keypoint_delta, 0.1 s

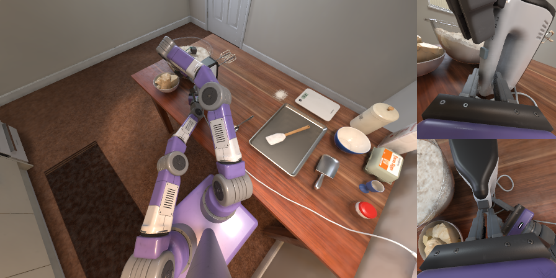R -90 541 671, 35 88 31, 66 1 -75, 11. L -62 627 689, 3 9 100, 100 0 -3, 35. Camera 690, 0 88 48, 100 0 0

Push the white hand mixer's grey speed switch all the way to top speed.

R500492500503500497497500503 L499500500466501501535500499
